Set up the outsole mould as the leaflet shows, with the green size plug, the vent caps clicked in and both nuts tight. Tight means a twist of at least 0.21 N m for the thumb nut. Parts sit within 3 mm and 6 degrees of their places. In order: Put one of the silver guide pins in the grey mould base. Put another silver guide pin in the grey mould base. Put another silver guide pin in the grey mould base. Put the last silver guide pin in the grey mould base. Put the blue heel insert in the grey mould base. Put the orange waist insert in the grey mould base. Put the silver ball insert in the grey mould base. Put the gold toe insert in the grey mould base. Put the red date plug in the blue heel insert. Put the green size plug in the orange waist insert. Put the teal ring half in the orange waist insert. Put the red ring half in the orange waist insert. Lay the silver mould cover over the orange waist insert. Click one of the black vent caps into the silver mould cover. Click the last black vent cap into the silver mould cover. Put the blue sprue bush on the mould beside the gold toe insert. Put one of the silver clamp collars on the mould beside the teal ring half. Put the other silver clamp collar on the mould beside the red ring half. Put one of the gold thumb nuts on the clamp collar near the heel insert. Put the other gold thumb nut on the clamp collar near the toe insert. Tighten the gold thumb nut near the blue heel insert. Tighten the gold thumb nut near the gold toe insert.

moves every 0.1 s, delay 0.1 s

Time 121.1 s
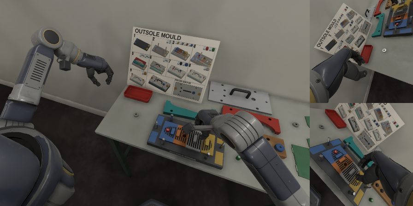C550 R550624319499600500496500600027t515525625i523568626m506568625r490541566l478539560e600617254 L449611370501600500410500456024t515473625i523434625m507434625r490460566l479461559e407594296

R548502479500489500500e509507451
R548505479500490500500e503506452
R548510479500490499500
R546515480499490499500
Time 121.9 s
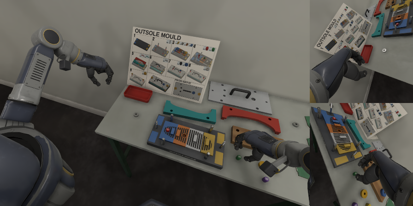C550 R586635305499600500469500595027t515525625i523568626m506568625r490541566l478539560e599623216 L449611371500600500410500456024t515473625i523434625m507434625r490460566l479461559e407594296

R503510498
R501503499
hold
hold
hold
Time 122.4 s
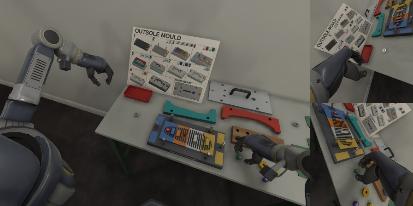C550 R588639305500600500468500595027t515525625i523568626m506568625r490541566l478539560e595625214 L449611371500600500410500456024t515473625i523434625m507434625r490460566l479461559e407594296

R500507499
R501514500e493502496
R501515500
R500512499
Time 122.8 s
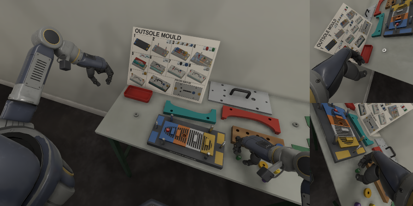C550 R588643305500600499468500595027t515525625i523568626m506568625r490541566l478539560e593626213 L449611371500600500410500456024t515473625i523434625m507434625r490460566l479461559e407594296

R500507499
hold
hold
Rt500506500i500494500m500495500
Ri500493500
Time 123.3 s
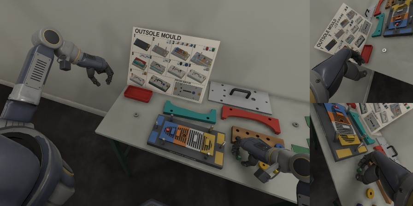C550 R588646305500600499468500595027t515525625i523568626m506568625r490541566l478539560e591626212 L449611371500600500410500456024t515473625i523434625m507434625r490460566l479461559e407594296

Rt500506500i500493500m500495500
Rt500506500i500493500m500494500
Rt500505500i500493500m500495500
Rt500505500i500493500m500494500
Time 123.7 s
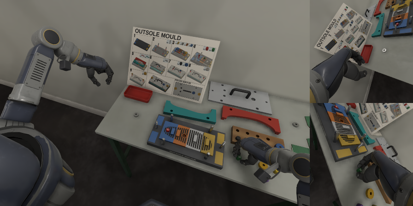C550 R588646305500600500468500595013t515532625i524560626m506562626r490541566l478539560e591626212 L449611371500600500410500456024t515473625i523434625m507434625r490460566l479461559e407594296

Rt500503499i500496499m500498499
Rt501507497i499496498m500497498r500500499l501500499
Rt501511496i499496497m500496497r500500497l501500497
hold
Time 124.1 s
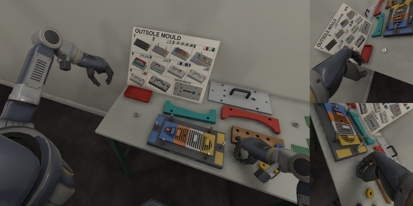C550 R588646305500600500468500595009t515533625i524555626m506559626r490541565l479539559e591626212 L449611371500600500410500456024t515473625i523434625m507434625r490460566l479461559e407594296

Rr500500497
Ri499496499r500500497l500500498
Rl500500498
R500498499r500500497l500500498
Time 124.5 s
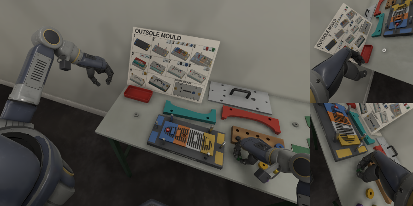C550 R588646305500600499468500595008t515535624i524555625m507560625r490541562l479540556e591626212 L449611371500600500410500456024t515473625i523434625m507434625r490460566l479461559e407594296

R499492499m499495498r500500497l501501498
R498484499500501500500
R494472501500502500500r499501498l500501498
R488463504500503500500
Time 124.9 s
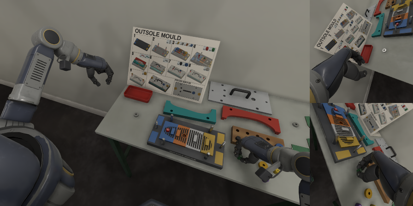C550 R587642305500600499468500595008t515535624i524555626m506560625r491541558l479540554e593626213 L449611371500600500410500456024t515473625i523434625m507434625r490460566l479461559e407594296

R477462509500505500500
R467467513500507500500r500501499l500501498e526487536
R460475516500509500500e519488542
R456483518500510501500e509489547
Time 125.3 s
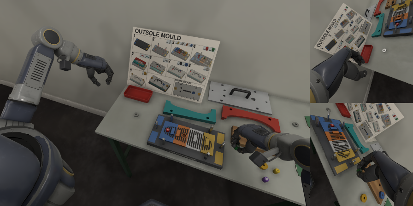C550 R577626309500600499475501597007t515535624i524555626m506560625r490541557l478541552e604621225 L449611371500600500410500456024t515473625i523434625m507434625r490460566l479461559e407594296

R452491519500511501500r500501499e500492549
R451499519500511500500e492493549
R452506519501511500500e485496545
R454512518501510500500e480498539
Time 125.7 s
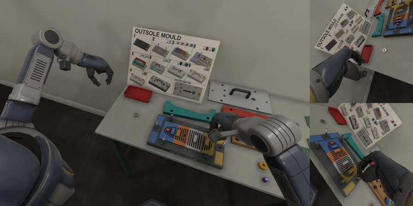C550 R557622317500600499491501600007t515535624i524555626m506560625r490543556l478542551e604617246 L449611370500600500410500456024t515473625i523434625m507434625r490460566l479461559e407594296

R460520516500509500500e478501528
R467524513500507501500e480503516
R480523507501504501500e487506503
R492519501501502500500e494507496
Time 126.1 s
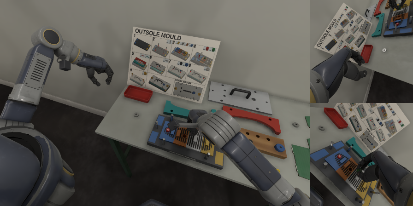C550 R539630324499600499505501600007t515535624i524555626m506560625r490543556l478542551e595616259 L449611370500600500410500456024t515473625i523434625m507434625r490460566l479461559e407594296

R498510499
R500503499
hold
hold
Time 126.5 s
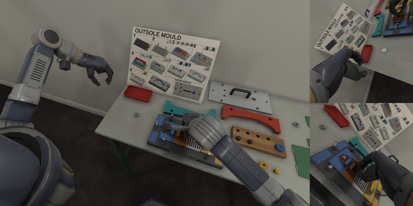C550 R536635325499600499507501600007t515535624i524555626m506560625r490543556l478542551e593618258 L449611370500600500410500456024t515473625i523434625m507434625r490460566l479461559e407594296

hold
R499502499
R498505500
R499505499
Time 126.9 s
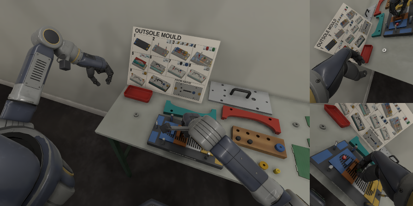C550 R536636325500600499507501600007t515535624i524555626m506560625r490543556l478542551e593618258 L449611370500600500410500456024t515473625i523434625m507434625r490460566l479461559e407594296

R501503499
hold
R500500500
R499501499
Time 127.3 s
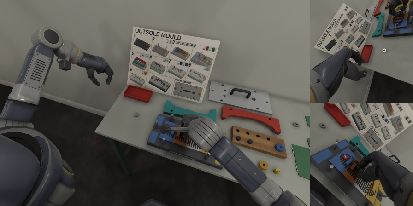C550 R536638326500600499506501600007t515535624i524555626m506560625r490543556l478542551e593619257 L449611370500600500410500456024t515473625i523434625m507434625r490460566l479461559e407594296

R499501499
R500501498
R501501497
R502500498
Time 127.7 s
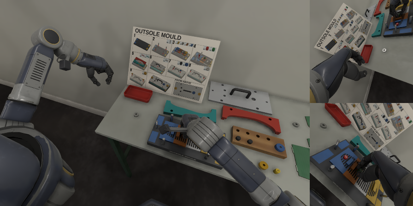C550 R536638325500600499507501600007t515535624i524555626m506560625r490543556l478542551e593619257 L449611370500600500410500456024t515473625i523434625m507434625r490460566l479461559e407594296

R502500499
R502502499
R501504499
R500503499t501507498
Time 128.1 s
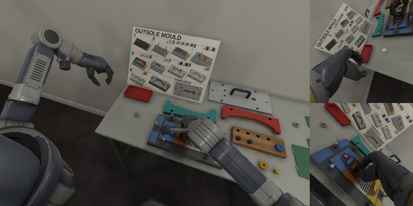C550 R536639325499600499506501600007t515535624i524555626m506560625r490543556l478542551e593619256 L449611370500600500410500456024t515473625i523434625m507434625r490460566l479461559e407594296

Rt501506499i499497499m500496499r500500501l500500501
Rl500499502
Rr500500502
hold
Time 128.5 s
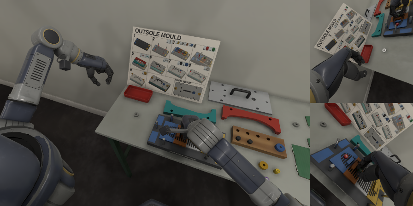C550 R536639325499600499507501600007t515535625i524555626m506560626r490543557l478541552e593620256 L449611370500600500410500456024t515473625i523434625m507434625r490460566l479461559e407594296

R501500499
Rt500505498i499498499m500497498
Rt500502500i500499500m500499500
Rt500499500i500501500m500501500
Rt500498500i500502500m500502500
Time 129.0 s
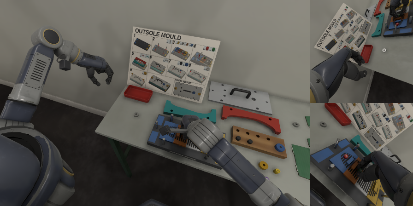C550 R536639325499600499506501600008t515535624i524555626m506560626r490543558l478541553e593620256 L449611370500600500410500456024t515473625i523434625m507434625r490460566l479461559e407594296

Rt500496500i500504500m500503500
Rt500495500i500504500m500504500
Rt500491500i500512500m500507500r500498503l500500502
Rt500491500i500512500r500498504l500500503
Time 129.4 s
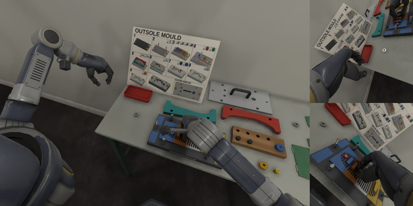C550 R536639325499600499507501600014t515532624i524559626m506563626r490543558l478541553e593620256 L449611370500600500410500456024t515473625i523434625m507434625r490460566l479461559e407594296

Rt500492500i500512499r500500504l500500503
Rr500500503l500500503
Ri500501500l501498503
Rt500502500i500498501m501499500r500499504l501498504
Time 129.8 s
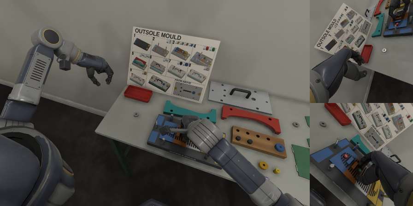C550 R536639325500600499507501600032t515523624i524572625m506569625r490541563l478541556e593620256 L449611370500600500410500456024t515473625i523434625m507434625r490460566l479461559e407594296

Rt500504500r500499503
Rt500501500
Rt500506499i500498499m500497499r500500499l500500499
R500499499t501509498i499495499m499495498r500500497l501500497
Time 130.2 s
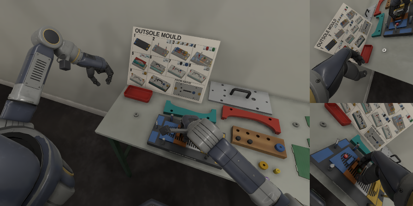C550 R536639325499600499507501600029t515525624i524571626m507568625r490540566l479539560e593620256 L449611370500600500410500456024t515473625i523434625m507434625r490460566l479461559e407594296

R501492500t500508499i500497499m499497499
R502484504500501500500t500503500r500500498
R506484517500503500500t500497500i500502500m500503500
R511490530500505500500t500493501i500503501m500505501r500500502l500500501e502485522
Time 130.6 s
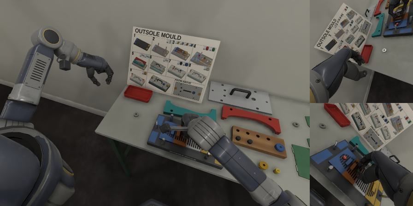C550 R536636326500600499507501600018t515532623i524567625m506564624r490540563l479539557e593618259 L449611370500600500410500456024t515473625i523434625m507434625r490460566l479461559e407594296

R515496540500507500500t500483501i500512501m500515501l500500502e501483523
R516501545501507501500t500492501i500504501m500506501e498484522
R514506543501507501500t500488500i500509500m500510500r500500502e496487519
R513510538501507500500t500492500i500507500m500507500l500500501e494489516
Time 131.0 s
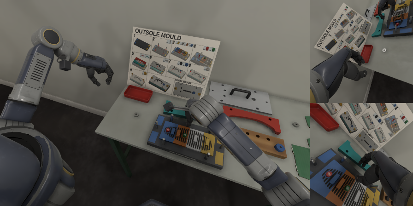C550 R541634343499600499516501599041t515520624i524575626m506575625r490540565l479539559e593611268 L449611370500600500410500456024t515473625i523434625m507434625r490460566l479461559e407594296

R509512526
R505511514501502500500
R503507505
hold
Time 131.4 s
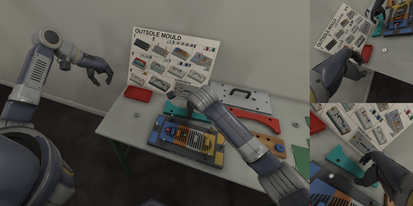C550 R545639356499600499523501597055t515512624i524582626m506582625r490540566l479539560e590608273 L449611370500600500410500456024t515473625i523434625m507434625r490460566l479461559e407594296

hold
hold
hold
R500506500
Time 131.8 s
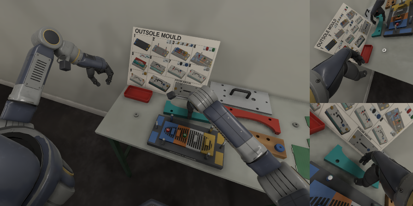C550 R545640356499600499523501597055t515512624i524582626m506582625r490540566l479539560e590609273 L449611370500600500410500456024t515473625i523434625m507434625r490460566l479461559e407594296

R500513500
R500514499
R501512499
R501507499
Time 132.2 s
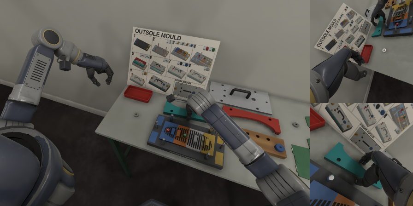C550 R545645357499600500523501597055t515512624i524582626m506582625r490540566l479539560e590610272 L449611370500600500410500456024t515473625i523434625m507434625r490460566l479461559e407594296

hold
hold
Rt500505500i500496500m500496500
Rt500506500m500495500
Ri500495500m500495500
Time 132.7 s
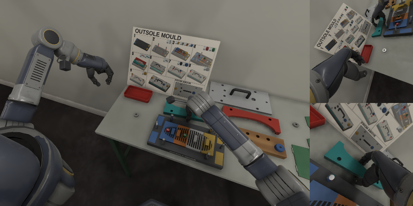C550 R545646357499600500523501597051t515514624i524580626m506580625r490540566l479539560e589611271 L449611370500600500410500456024t515473625i523434625m507434625r490460566l479461559e407594296

Rt500504500i500495500m500495500
Rt500504500i500494500m500495500
Ri500494500m500495500
Rt500504500i500497500m500495500
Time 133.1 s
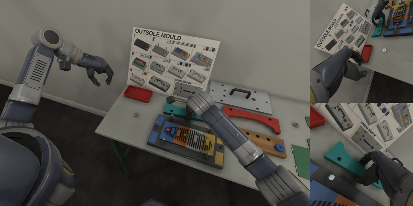C550 R545646357499600500523501597040t515519625i524574626m506574625r490540566l479539560e589611271 L449611370500600500410500456024t515473625i523434625m507434625r490460566l479461559e407594296

Rt500501500i500499500m500495500
Rt500499500m500495500
Rt500507499i500494499m500497499r500500499l500501499
Rt501516497i499490498m500495498r500500497l500500498
Rt501522494i499488497m500492496l501500497
Rt501521495r500500497l501500497
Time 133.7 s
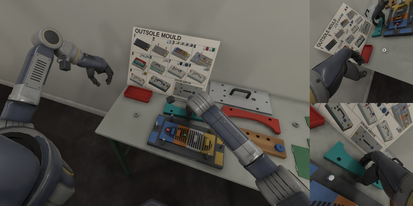C550 R545646357499600500523501597036t515520625i524572626m506570625r490540565l479539559e589611271 L449611370500600500410500456024t515473625i523434625m507434625r490460566l479461559e407594296

Rt501521495i499487497m500491497r500500497
Rr500500497l501500498
Rr500500497l500500498
R500498498
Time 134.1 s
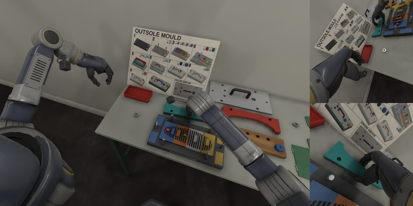C550 R545646357499600500523501597034t515521624i524572625m506570625r491540562l479539556e589611271 L449611370500600500410500456024t515473625i523434625m507434625r490460566l479461559e407594296

R500495499r499500497l500500498
R500487499
R500477497
R498465491501501500500t503521495r500501498l500501499e504490509
